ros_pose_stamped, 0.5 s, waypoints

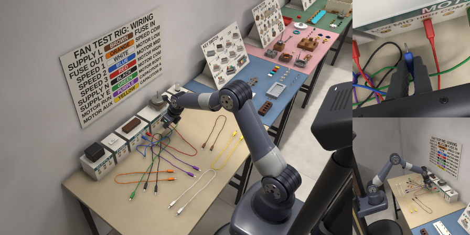R 677 -78 868, 37 1 -93, 3 -100 0, 11. Base. Camera -7 726 1906, 45 -58 -68, -79 -61 0
pose: {position: {x: 0.6767, y: -0.0783, z: 0.8684}, orientation: {x: -0.982, y: -0.012, z: -0.190, w: 0.005}}
gripper: {position: 0.0108}
base: {forward: 0.0000, left: 0.0000, turn_left: 0.000}

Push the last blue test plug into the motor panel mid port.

pose: {position: {x: 0.6923, y: -0.0849, z: 0.8543}, orientation: {x: -0.981, y: -0.010, z: -0.193, w: 0.001}}
gripper: {position: 0.0000}
base: {forward: 0.0000, left: 0.0004, turn_left: 0.001}
